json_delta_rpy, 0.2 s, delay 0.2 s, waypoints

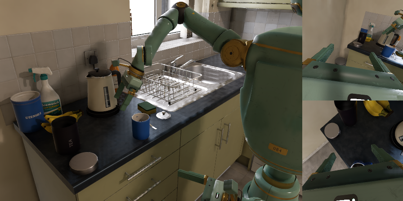R 398 -543 186, 45 -23 -86, -45 -89 0, 110. L 551 -125 121, 34 -94 0, -94 -34 0, 110. Camera 917 150 592, -64 -64 -43, -70 71 0

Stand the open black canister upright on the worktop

{"right": {"position": {"x": -26.0, "y": 13.3, "z": 2.0}, "rotation": {"roll": 2.5, "pitch": 4.6, "yaw": 0.1}}, "left": {"position": {"x": 0.4, "y": -0.3, "z": 0.3}, "rotation": {"roll": -0.5, "pitch": 0.5, "yaw": 0.0}}}
